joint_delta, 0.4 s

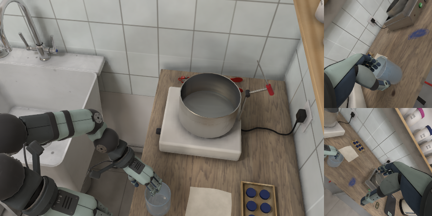R joints 159 -16 60 54 77 -47 -23, 469 62 369, 0 0 -100, 100 0 0, 81, tips 13 -10 103, 18 89 104, 3 90 105, -11 90 102. L joints 142 -11 -39 112 -55 7 -19, 535 250 106, 13 -5 -99, -93 33 -14, 48, tips 13 -9 105, 18 -69 105, 3 -70 105, -10 -70 102. Torso joints 649. Camera 650 -110 958, -10 62 -78, 99 15 -1

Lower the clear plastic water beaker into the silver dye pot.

R500500500501500500500500 L472508510504508531484501t500499500i500500500m500499500r500500500
